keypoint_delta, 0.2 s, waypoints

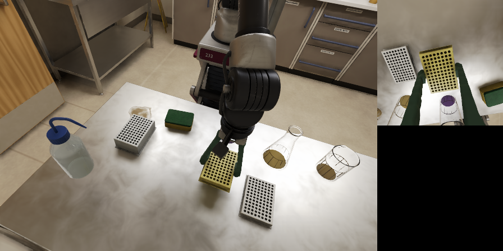R 122 468 272, -1 100 0, -94 -1 35, 79. Camera 1409, 6 75 66, 100 -7 0

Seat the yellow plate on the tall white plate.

R481497509490500503508500497
